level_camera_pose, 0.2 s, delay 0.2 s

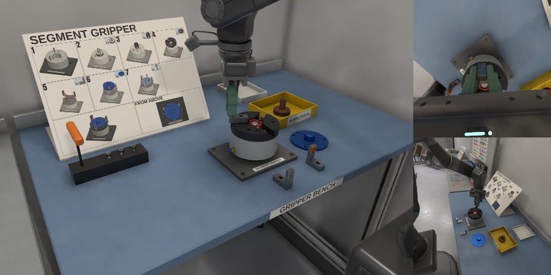R 59 326 683, 0 100 0, -3 0 100, 17. Base. Camera 459, 1 51 86, 100 -1 0
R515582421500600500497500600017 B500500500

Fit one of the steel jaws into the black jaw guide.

R515582421500600500497500600000
